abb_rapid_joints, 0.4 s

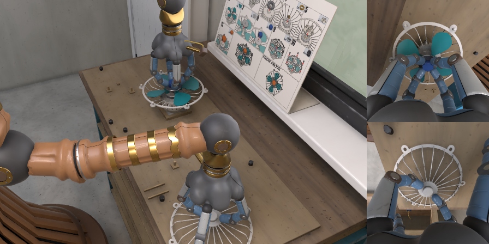R joints 79 5 -59 97 4 -99 26, 521 -437 50, 0 0 -100, 71 -70 0, 37, tips 0 -28 163, 146 0 158, 0 28 163, -143 0 160. L joints 27 66 -109 89 -115 72 -32, 631 39 132, 0 0 -100, -21 -98 0, 27, tips 0 23 178, 24 1 178, 0 -24 178, -23 0 178. Torso joints 574. Base. Camera 230 -881 819, 33 68 -65, 90 -43 0
T_ROB_R: MoveAbsJ [78.7,5.4,-58.8,96.7,4.5,-99.2,25.6], vmax, fine, tool0;
T_ROB_R: g_MoveTo 37.0;
T_ROB_R: Set_thumb [0.0,-28.4,163.1];
T_ROB_R: Set_index [145.6,0.2,157.7];
T_ROB_R: Set_middle [0.1,28.2,163.0];
T_ROB_R: Set_ring [-143.1,0.0,160.2];
T_ROB_L: MoveAbsJ [27.0,66.3,-109.0,89.2,-115.0,72.4,-32.2], vmax, fine, tool0;
T_ROB_L: g_MoveTo 27.2;
T_ROB_L: Set_thumb [0.0,23.2,177.6];
T_ROB_L: Set_index [24.1,0.9,178.0];
T_ROB_L: Set_middle [0.5,-23.6,178.2];
T_ROB_L: Set_ring [-22.8,-0.3,177.7];
Set_torso [573.7];
Set_base [0.0,0.0,0.0];

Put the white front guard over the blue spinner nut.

T_ROB_R: MoveAbsJ [78.7,5.4,-58.8,96.7,4.5,-99.3,25.6], vmax, fine, tool0;
T_ROB_R: g_MoveTo 40.2;
T_ROB_R: Set_thumb [0.0,-29.8,164.6];
T_ROB_R: Set_index [146.1,0.2,157.2];
T_ROB_R: Set_middle [0.1,30.4,163.8];
T_ROB_R: Set_ring [-146.5,0.0,156.9];
T_ROB_L: MoveAbsJ [25.2,71.1,-113.5,89.4,-110.7,67.7,-72.2], vmax, fine, tool0;
T_ROB_L: g_MoveTo 12.8;
T_ROB_L: Set_thumb [0.0,5.5,167.8];
T_ROB_L: Set_index [-1.6,0.6,163.1];
T_ROB_L: Set_middle [1.0,3.2,162.3];
T_ROB_L: Set_ring [2.0,-0.8,162.8];
Set_torso [572.0];
Set_base [0.0,-0.1,0.0];
